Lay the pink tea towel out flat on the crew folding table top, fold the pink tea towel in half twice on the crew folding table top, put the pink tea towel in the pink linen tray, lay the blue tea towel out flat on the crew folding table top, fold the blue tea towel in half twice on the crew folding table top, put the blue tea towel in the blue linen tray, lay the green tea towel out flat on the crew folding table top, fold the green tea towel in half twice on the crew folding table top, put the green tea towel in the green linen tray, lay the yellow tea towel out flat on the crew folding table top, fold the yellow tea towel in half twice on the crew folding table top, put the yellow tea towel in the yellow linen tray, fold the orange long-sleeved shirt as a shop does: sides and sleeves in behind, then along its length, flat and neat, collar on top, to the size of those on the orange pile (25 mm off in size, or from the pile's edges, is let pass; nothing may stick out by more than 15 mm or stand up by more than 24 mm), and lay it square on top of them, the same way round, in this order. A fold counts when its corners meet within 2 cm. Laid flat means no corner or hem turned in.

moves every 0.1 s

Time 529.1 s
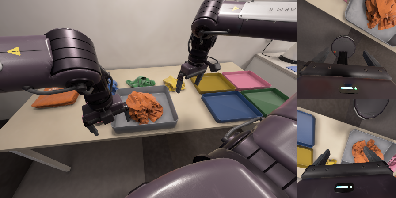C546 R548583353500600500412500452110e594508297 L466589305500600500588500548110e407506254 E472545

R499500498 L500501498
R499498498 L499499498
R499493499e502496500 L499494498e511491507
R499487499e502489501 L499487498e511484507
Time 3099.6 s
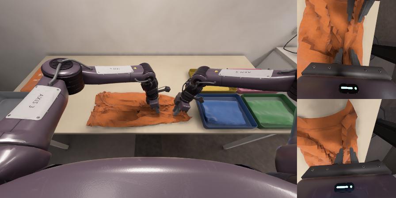C555 R541650331473595484500483401020e606545296 L516649335527595484500483401024e435555313 E500555

R501485500505500500500 L498485499505500500500
R500490500503500500500 L498490500503500500500
R500496499 L499495500502500500500e499493500
R500499499501500500500 L499498499501500500505
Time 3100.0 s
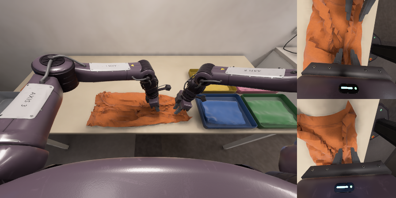C555 R541644332473596490500489401026e608543293 L515643336527596490500489401024e433552313 E500555

R500500499
L499501499
hold
L500500499500500500505
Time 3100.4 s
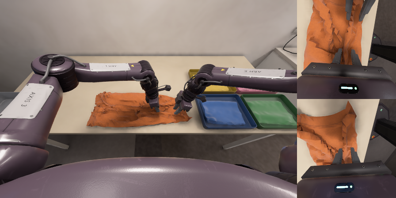C555 R541645332473596490500490401026e609543293 L515644336527596490500490401029e433553313 E500555

L500501499500500500497
hold
hold
L499500499
hold
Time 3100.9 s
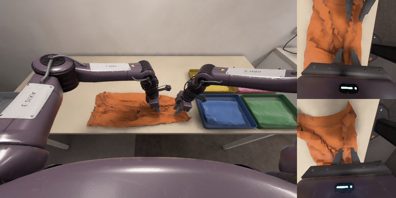C555 R541645332473596490500490401026e609543293 L515644336527596490500490401026e433553313 E500555

R507502497501500498503 L496503492502500502500
R521506493504500494500 L492508480504500505503
R531508490507499491496 L489510472506501508496
R533508489507499491500 L488510471507501509500
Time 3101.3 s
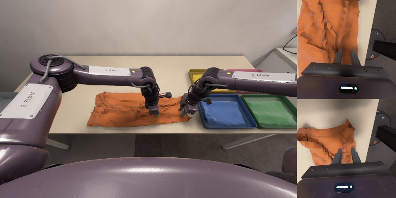C555 R551647329482598497500497400029e612543289 L512647327519598496500496400026e432553313 E500555

R526510492505500493500 L491512478506500507500
R512514496 L496517489503500504506
R502518499 L499519497500500501490
R499519501 L500519501e505507500
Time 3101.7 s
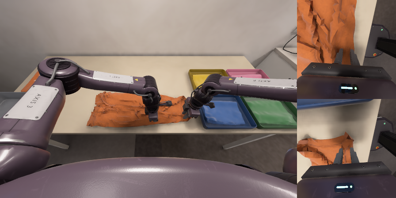C555 R556654328486599500500500400022e614545287 L510654323514599500500500400022e434555313 E500555

R499519500 L499518500
R500518498e499514503 L500517498500500500490
R500514497 L499514499500500500490
L499507499500500500490
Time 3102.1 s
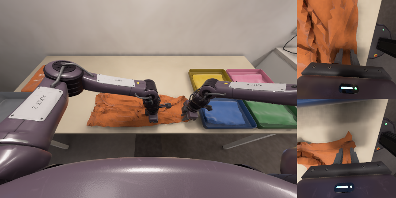C555 R557659328486599500500500400022e613549288 L511658324514599500500500400022e435558313 E500555

R499496500 L499499499
R500485500 L499488500
R500476499 L499478500500500500505
R499473498 L499473499
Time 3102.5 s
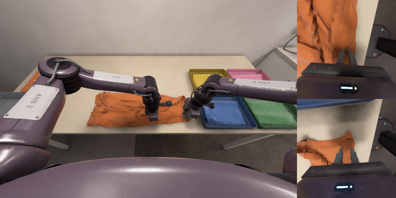C555 R557652327486599500500500400022e615547286 L510652323513599500500500400012e434555313 E500555

R487480496 L487479498e486484499
R467490494 L466491496e467488494
R464502494 L463503496e467497493
R479512497e488505514 L479513496e484504496
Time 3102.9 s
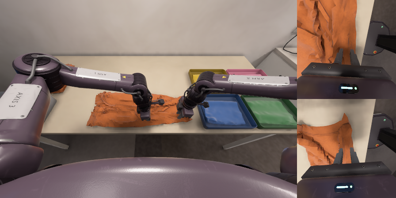C555 R546649326486599500500500400022e612545290 L499649322514599500500500400022e425550311 E500555

R496518497 L495518497
R501518499 L502517499
R501520498 L501520498
R499518500 L499519499
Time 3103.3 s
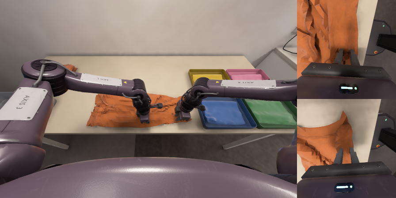C555 R545658326486599500500500400022e609549293 L499657322513599500500500400022e424555311 E500555

R499514499 L498514500
L499507499
R500498499 L499500499
R499487501 L499489499
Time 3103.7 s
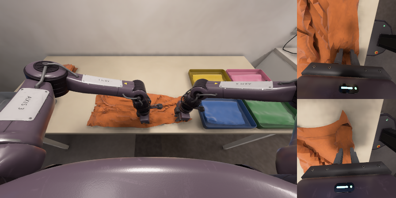C555 R545658326486599500500500400022e609550293 L499658322513599500500500400022e424557311 E500555

R499477501 L500479499
R499472499 L500473499e495483500
R487478497e495489504 L488479497e487484497
R467490497e479494519 L468490494e468489489
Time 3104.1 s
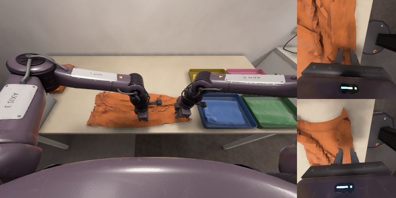C555 R541647326486599500500500400022e609545293 L495647321513599501500500400022e420550311 E500555

R463502498 L463503495e469497488
R479512498 L479513497
R496518498 L496518498
R502520498 L502518499
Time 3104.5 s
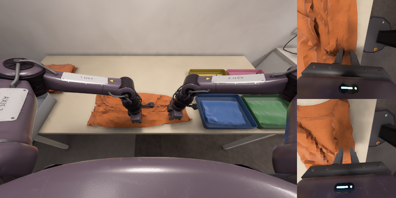C555 R534652325486599500500499400022e603548298 L488652320514599500500500400022e414552307 E500555

R502519498 L501518499
R500519498 L500519498
R500514499 L499515498
R500507499
